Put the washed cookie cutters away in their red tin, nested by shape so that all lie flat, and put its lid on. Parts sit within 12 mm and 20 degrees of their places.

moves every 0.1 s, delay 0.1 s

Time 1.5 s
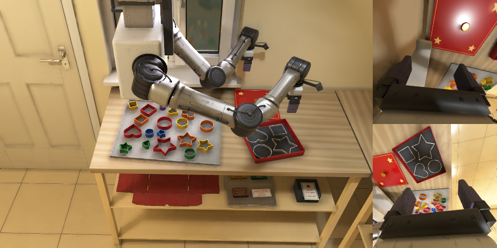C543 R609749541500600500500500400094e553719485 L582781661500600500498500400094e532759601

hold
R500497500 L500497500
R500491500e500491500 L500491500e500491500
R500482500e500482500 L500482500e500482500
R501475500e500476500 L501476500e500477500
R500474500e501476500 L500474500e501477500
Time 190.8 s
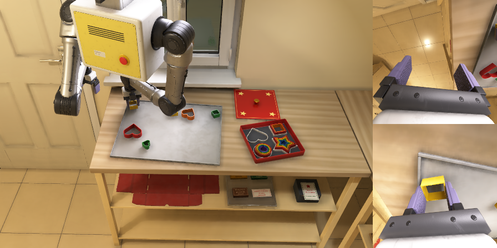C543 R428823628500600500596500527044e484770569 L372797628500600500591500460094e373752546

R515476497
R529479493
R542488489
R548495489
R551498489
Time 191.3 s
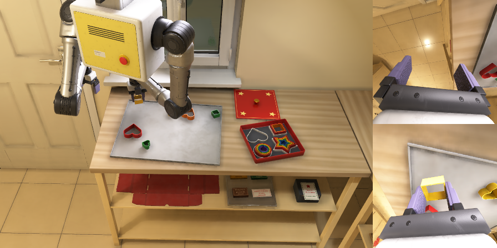C543 R438812625500600500596500527044e493771564 L372797628500600500591500460094e373752546

R551498489500501500500e542497482
R551500488
R551501488
R550501488
R549501488
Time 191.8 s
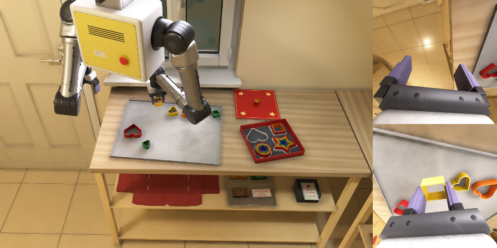C543 R466811619499600500596501526044e515769553 L372797628500600500591500460094e373752546

R549501487
R550501486500501499500
R551501487
R551502488
R552501489
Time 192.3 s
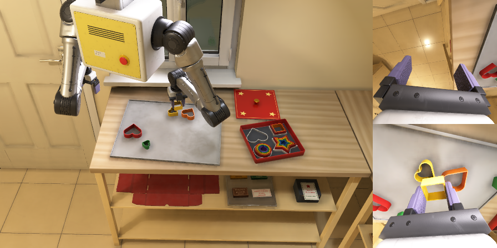C543 R492812612500600500597500526044e534761542 L372797628500600500591500460094e373752546

R551501488
R551501488
R550502488500501500500
R551501488
R552500488
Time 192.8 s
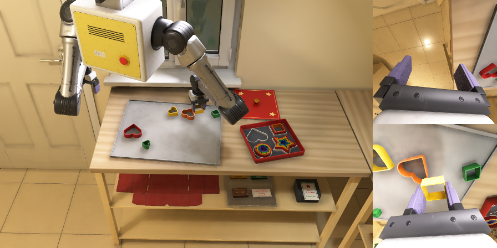C543 R519812606500600500597500525044e551748532 L372797628500600500591500460094e373752546

R552500488
R551500488
R550500488
R551499489
R552499488500501500500
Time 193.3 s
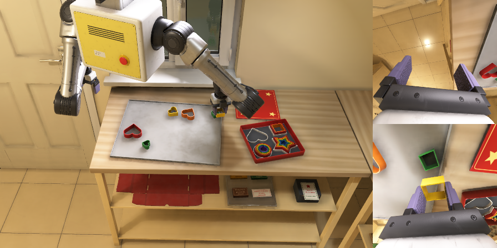C543 R547812599500600500597500525044e563733526 L372797628500600500591500460094e373752546

R551499487
R550500487
R550501487
R550500487
R550499487
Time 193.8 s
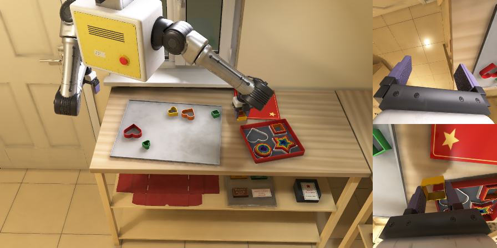C543 R574812592500600500597500524044e570721524 L372797628500600500591500460094e373752546

R551499487500501499500
R551499488
R549499489
R544500490
R538502491
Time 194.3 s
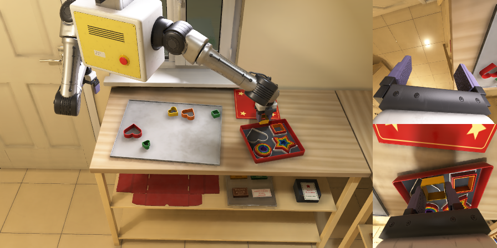C543 R601812586500600500597500523044e573717526 L372797628500600500591500460094e373752546

R532504491
R526506493
R520508495
R512509497
R506509498
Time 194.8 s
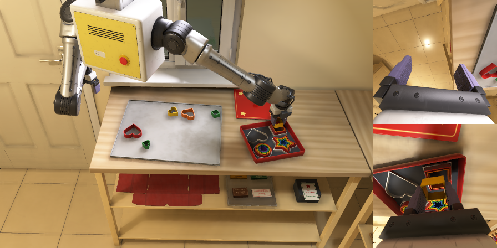C543 R617814582500600501597500523044e572722531 L372797628500600500591500460094e373752546

R503506499
R501504500
R500503500
R499502500
hold
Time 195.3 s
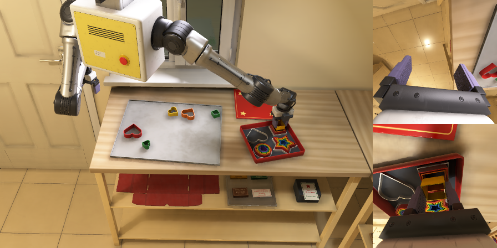C543 R619818581500600500597500523044e571725533 L372797628500600500591500460094e373752546

hold
hold
R500501501
R501502502
R501504502
R501505502
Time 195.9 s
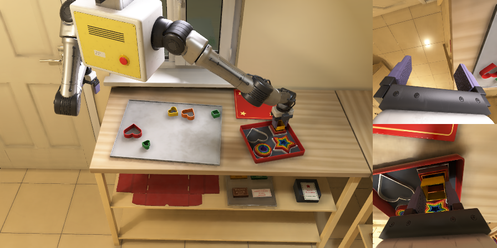C543 R619818582500600500597500523044e571725534 L372797628500600500591500460094e373752546

R500505501
R500504501
R501505500
R500505501
R500506501
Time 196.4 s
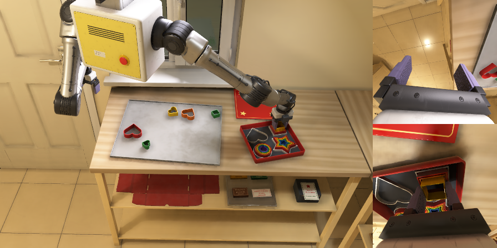C543 R619821582500600500597500523044e570727536 L372797628500600500591500460094e373752546

R500505500
R500504500
R500503500
hold
hold
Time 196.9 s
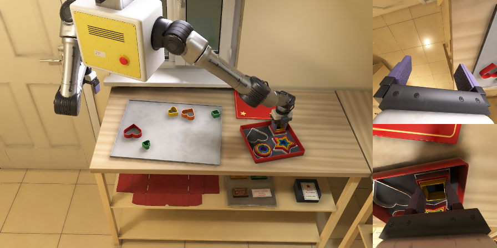C543 R619823582500600500597500523044e569729538 L372797628500600500591500460094e373752546

hold
R500500500500500501510
hold
R500500500500500500500
hold
hold
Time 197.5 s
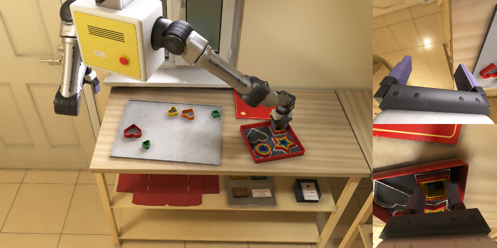C543 R619823582500600500597500523052e569730538 L372797628500600500591500460094e373752546

hold
R500497500
R500493500
R500486500
R499479501
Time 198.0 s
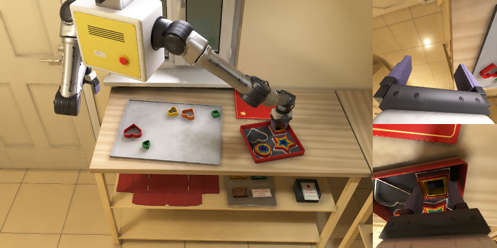C543 R619821582500600500597500523054e570729537 L372797628500600500591500460094e373752546

R490479504
R475485509500499500500
R463493513500497500497
R457497515500497501500
R454499517500497501500
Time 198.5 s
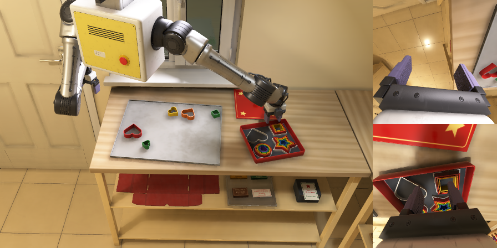C543 R608813587501600500597499526053e572721530 L372797628500600500591500460094e373752546

R453499518500497500497
R452500518500497500500
R452501518500497501500
R453502518500497501500
R453501518500497500500
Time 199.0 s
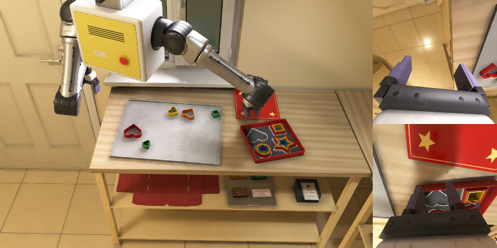C543 R582813596500600500595500531048e571722528 L372797628500600500591500460094e373752546

R453500517500496500500
R452499517500496501503
R454500516500497501500
R457500516500498500500
R462501515500498500497
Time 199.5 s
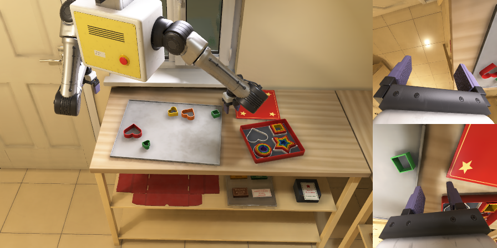C543 R558813605500600500593500536051e566731531 L372797628500600500591500460094e373752546

R467502513500498500500
R473505510500498500500
R477507508500498500500
R484508506
R492508503
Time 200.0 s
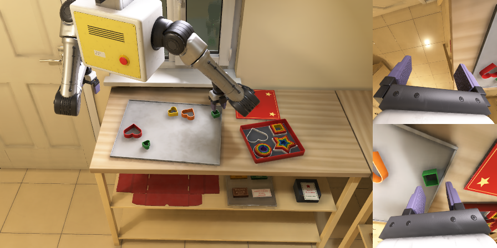C543 R542816611500600500592500540046e560740536 L372797628500600500591500460094e373752546

R497507501
R499505500
R500503500
R500502500
hold
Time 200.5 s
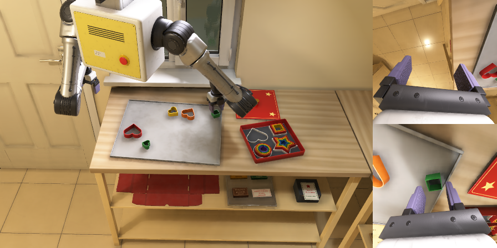C543 R541818612500600500592500540046e558743537 L372797628500600500591500460094e373752546

hold
hold
R501503500
R501506500
R500510499
R499511499
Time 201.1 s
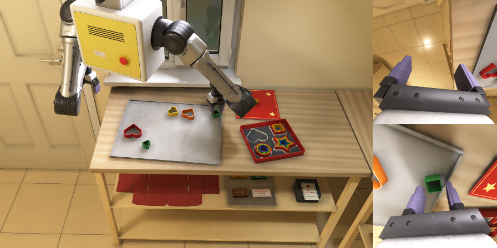C543 R541820612500600500592500540046e558743537 L372797628500600500591500460094e373752546

R499511499
R500509500
R500506500
R500503500
R500502500
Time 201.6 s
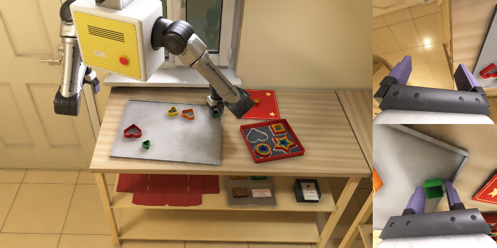C543 R541825611500600500592500540046e556745538 L372797628500600500591500460094e373752546

hold
hold
R500500500500500500497
hold
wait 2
R500500500500500500497
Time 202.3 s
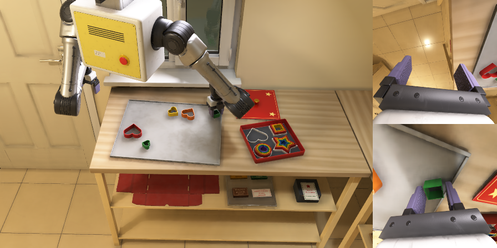C543 R541825611500600500592500540043e556745538 L372797628500600500591500460094e373752546

hold
R500500500500500500497
hold
R500500500500500500497
hold
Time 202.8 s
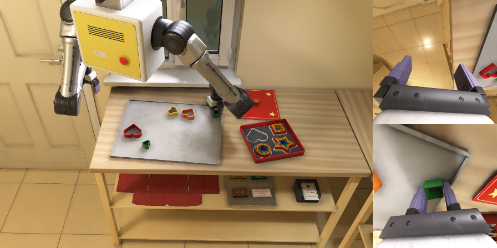C543 R541825611500600500592500540037e556745538 L372797628500600500591500460094e373752546

R500500500500500500497
hold
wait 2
R500495500
R500489500
R501482500
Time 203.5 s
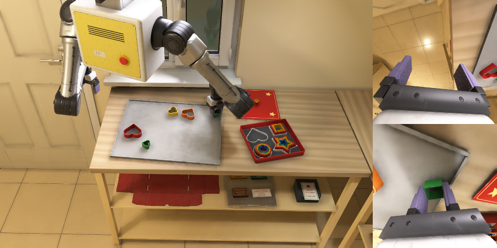C543 R540824611500600500592500540035e556745538 L372797628500600500591500460094e373752546

R504477500
R515475495
R527478490500502500500
R538487486500503500500
R544495485500503501500
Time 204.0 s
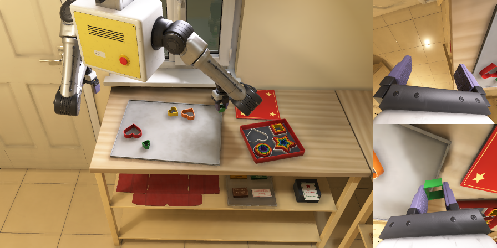C543 R549813608500600500592500538035e562738534 L372797628500600500591500460094e373752546

R547499483500503501500
R548499482500503500500
R548499482500503500500
R548500482500503500500
R548501482500503499500
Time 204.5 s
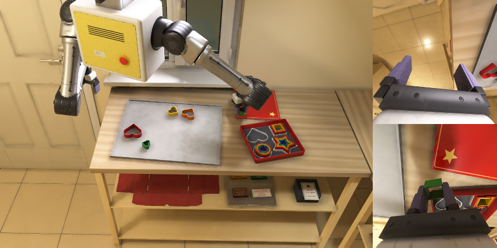C543 R574812599499600500594501533035e569725529 L372797628500600500591500460094e373752546

R549501482500503499500
R548500482500504500500
R547500482500504500500
R544500482500503500500
R540501483500502500500
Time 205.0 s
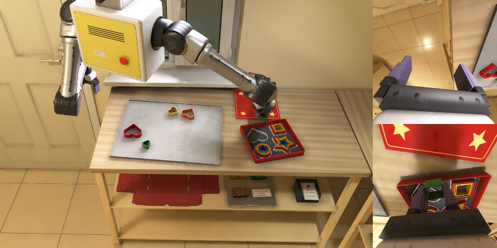C543 R599812590500600500596500527035e572719528 L372797628500600500591500460094e373752546

R536503486500502499500
R532504489500502499500
R526506491500502500500
R519507493
R511508496
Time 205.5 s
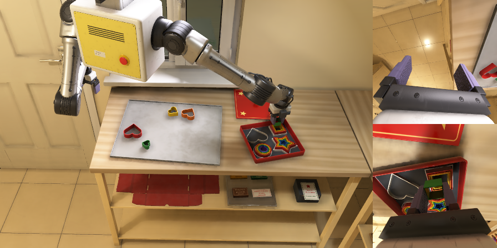C543 R616814583499600501597501523035e572721531 L372797628500600500591500460094e373752546

R506508499
R502507500
R501504500
R501502499500501499500
hold
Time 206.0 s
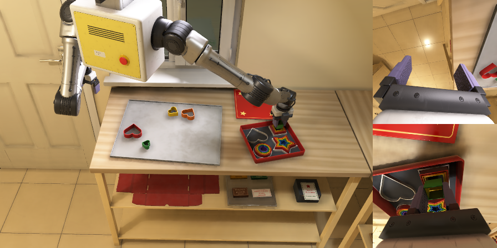C543 R619818582500600500597500523035e571725534 L372797628500600500591500460094e373752546

hold
R500500501
hold
hold
hold
R501502501
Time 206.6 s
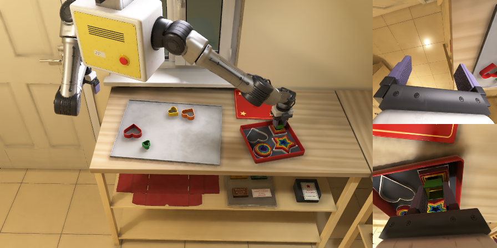C543 R619818582500600500597500522035e571725534 L372797628500600500591500460094e373752546

R502504501
R501505501
R500504500
R500504500
R501505500
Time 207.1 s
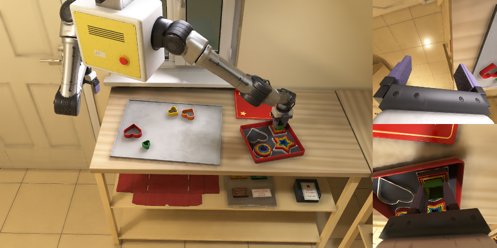C543 R619820583500600500597500522035e570727536 L372797628500600500591500460094e373752546

R501505500
R500504500
R500504500
R500504500
R500503500
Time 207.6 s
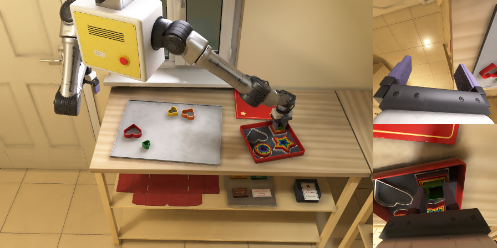C543 R619822583500600500597500522035e570729537 L372797628500600500591500460094e373752546

R500502500
hold
hold
hold
R500500500500500500510
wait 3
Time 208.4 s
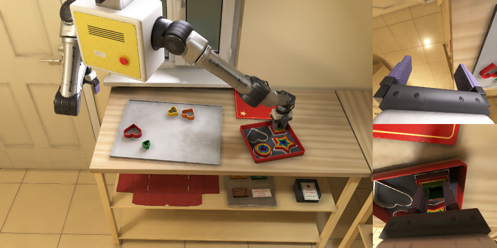C543 R619823583500600500597500522035e569729538 L372797628500600500591500460094e373752546

hold
hold
R500498500
R500493500
R499485499
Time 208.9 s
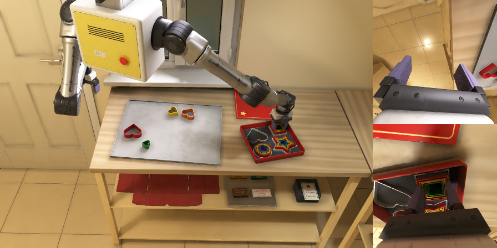C543 R619823583500600500597500522045e569729538 L372797628500600500591500460094e373752546

R497478499
R488479499500502500500
R473486499500504501500
R459493499500506501500
R452497499500507501500
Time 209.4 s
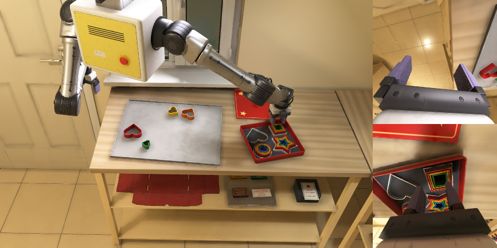C543 R614814582500600500598500520045e572720529 L372797628500600500591500460094e373752546

R448500499500508500500
R447502499500508500500
R446502499500508501540
R449500499500508501540
R449499499500508501540
